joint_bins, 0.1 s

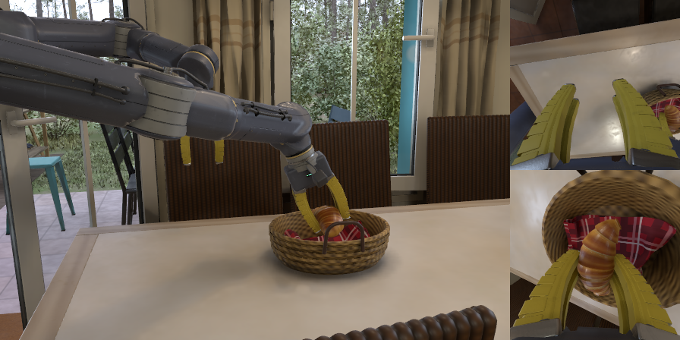R joints 73 -12 -90 35 -142 74 125, 794 111 856, 40 1 -92, -91 4 -40, 47. L joints 92 57 -104 114 -123 93 119, 520 330 961, 1 1 -100, 100 0 1, 60. Camera 503 -939 1225, 11 97 -22, 99 -12 -2

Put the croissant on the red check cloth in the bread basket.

125 125 129 120 129 123 126 106 128 128 128 128 128 128 128 138
